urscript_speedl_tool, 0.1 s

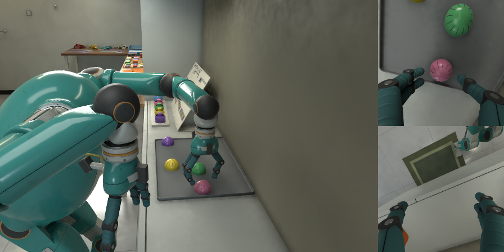R -111 375 416, 0 100 0, 23 0 97, 126, tips 0 -75 146, 12 74 147, -12 74 147. L 55 489 758, 0 100 0, 94 0 34, 63, tips 0 40 145, 12 -40 146, -12 -40 146. Base. Camera 543, 1 38 92, 100 -2 0

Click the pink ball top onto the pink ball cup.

speedl(in_tool([0.000, 0.000, 0.000, 0.00, 0.00, 0.00]), a=5) # right
rq_move(0) # right
set_thumb([0.000, 0.000, 0.000]) # right
set_index([0.000, 0.000, 0.000]) # right
set_middle([0.000, 0.000, 0.000]) # right
speedl(in_tool([0.000, -0.001, 0.077, 0.00, 0.00, 0.00]), a=5) # left
rq_move(126) # left
set_thumb([0.000, 0.000, 0.000]) # left
set_index([0.000, 0.000, 0.000]) # left
set_middle([0.000, 0.000, 0.000]) # left
set_base([0.000, 0.000, 0.00])
